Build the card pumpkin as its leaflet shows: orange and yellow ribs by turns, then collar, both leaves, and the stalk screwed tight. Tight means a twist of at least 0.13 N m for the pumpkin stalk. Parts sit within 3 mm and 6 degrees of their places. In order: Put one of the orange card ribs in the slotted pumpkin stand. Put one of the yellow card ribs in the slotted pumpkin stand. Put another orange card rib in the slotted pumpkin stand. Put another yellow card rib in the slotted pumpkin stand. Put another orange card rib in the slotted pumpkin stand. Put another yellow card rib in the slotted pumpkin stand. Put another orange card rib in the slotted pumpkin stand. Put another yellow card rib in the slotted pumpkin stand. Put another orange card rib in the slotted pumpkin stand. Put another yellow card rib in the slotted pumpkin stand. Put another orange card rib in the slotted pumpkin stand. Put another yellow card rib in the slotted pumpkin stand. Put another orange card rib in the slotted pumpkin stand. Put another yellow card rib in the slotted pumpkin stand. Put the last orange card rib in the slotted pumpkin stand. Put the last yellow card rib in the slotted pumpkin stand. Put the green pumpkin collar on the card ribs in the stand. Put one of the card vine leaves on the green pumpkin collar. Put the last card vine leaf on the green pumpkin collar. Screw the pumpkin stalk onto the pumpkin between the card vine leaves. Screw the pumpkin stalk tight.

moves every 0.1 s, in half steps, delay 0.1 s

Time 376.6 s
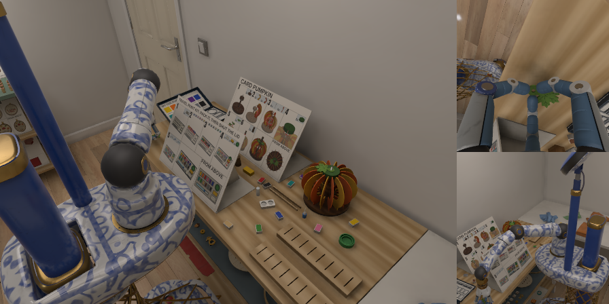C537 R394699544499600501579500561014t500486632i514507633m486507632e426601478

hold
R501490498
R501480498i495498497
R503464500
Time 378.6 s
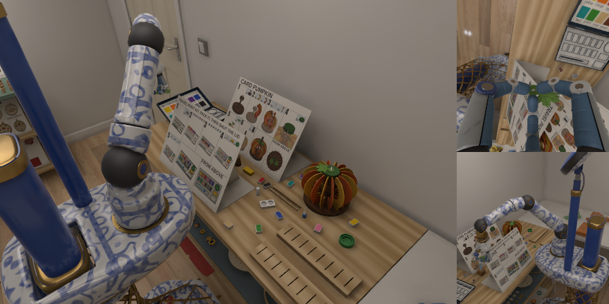C537 R421635532499600502592500539014t500486632i514507632m487507632e442561455

R586470453498524499500
R586474453497524500500
R587480454497524500500
R590488451498522499500
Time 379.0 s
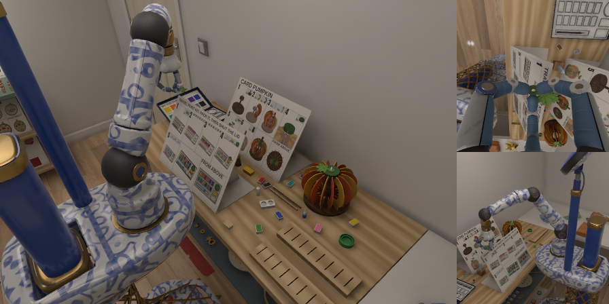C537 R440629521499600502598500521014t500486632i514507632m487507632e449552443

R586494449498520499500
R583498447498520499500
R583502447500520500500
R586502446500520500500
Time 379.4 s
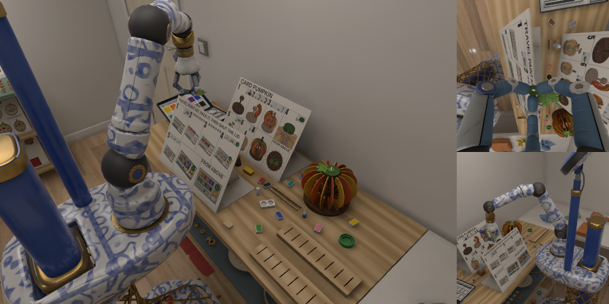C537 R459628510500600502600500506014t500486632i514507632m487507632e452547432

R590500447498520499500
R587502447497520500500
R586504446497520500500e520496472
R582504448498520499500e519498474
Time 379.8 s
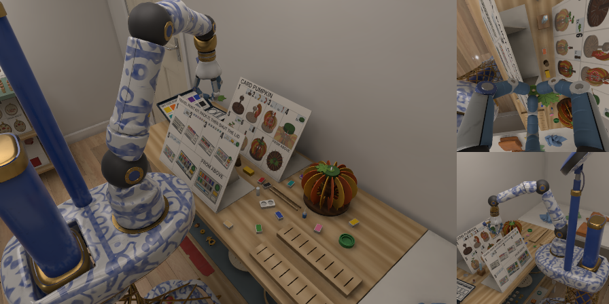C537 R479628498500600502599501490014t500486632i514507632m487507632e455544424

R581504450500520500500
R582504448500520500500
R586504446498520499500
R589508446498520499500
